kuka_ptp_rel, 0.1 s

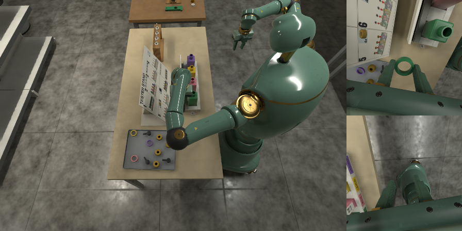R joints 104 58 -88 131 -121 114 -109, 371 -223 201, 0 0 -100, -58 -81 0, 40. L joints 112 75 -98 130 132 -112 47, 369 316 194, 0 1 -100, -71 -70 -1, 39. Torso joints 310. Base. Camera 7 709 1071, 34 -31 -89, -72 -70 -3

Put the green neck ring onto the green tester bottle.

R: PTP_REL {A1 0.74, A2 0.05, A3 0.33, A4 0.00, A5 0.45, A6 0.57, A7 -0.29}
L: PTP_REL {A1 3.48, A2 -4.35, A3 -2.96, A4 0.20, A5 0.30, A6 2.45, A7 2.87}
L: GRIP(34.6)
SET_torso({t1 -4.4})
